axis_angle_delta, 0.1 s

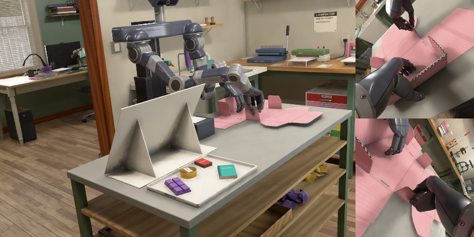R 632 17 901, 20 2 -98, -11 99 0, 0, tips 16 40 123, 22 52 125, 3 52 125, -13 50 122, -28 49 110. L 433 99 871, -10 -2 -99, -99 0 10, 68, tips 15 -4 124, 21 -88 125, 4 -86 125, -13 -84 122, -28 -86 110. Base. Camera 1661 -1440 1385, -71 65 -27, 69 72 -9

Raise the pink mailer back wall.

right position: -0.9 -0.1 0.9; rotation: 0.05 -0.99 -0.13 5.2; thumb: 0.3 3.0 -1.6; index: -0.2 -1.8 -0.9; middle: 0.1 -0.8 -0.4; ring: 0.1 -0.5 -0.2; little: 0.0 0.0 0.0
left position: -0.4 0.0 -1.4; rotation: 0.16 0.98 -0.08 3.1; gripper: 7.0; thumb: 0.0 0.0 0.0; index: 0.1 -0.3 0.1; middle: 0.0 0.0 0.1; ring: 0.0 0.0 0.0; little: 0.0 0.0 0.0
base: 0.0 0.0 0.0
